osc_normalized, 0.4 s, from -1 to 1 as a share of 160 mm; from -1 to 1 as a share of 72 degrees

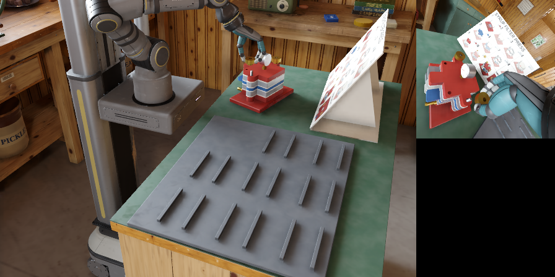R 388 42 166, 0 0 -100, 95 30 0, 23, tips 13 22 104, 17 57 105, 3 58 105. Base. Camera 728 -1112 657, -32 77 -55, 92 38 -1

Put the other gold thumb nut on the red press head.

[0.000, 0.042, -0.009, 0.000, 0.000, 0.004, 0.79, 0.000, 0.000, 0.000, 0.000, 0.000, 0.000, 0.000, 0.000, 0.000, 0.000, 0.000, 0.000]
